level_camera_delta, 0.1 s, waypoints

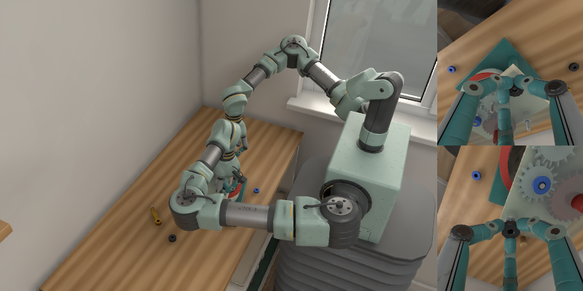R 52 995 1145, 0 100 0, -93 0 36, 21, tips 0 -18 146, 17 9 147, -16 10 146. L 23 995 954, 1 100 -1, -42 -1 -91, 6, tips 0 15 146, 7 0 143, 1 -11 141. Base. Camera 2039, 0 64 77, 100 0 0

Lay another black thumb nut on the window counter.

R499490501500501500486t500511495i485493493m514491492 L495490503501502501494t500495498i496498499m495509500 B500500500
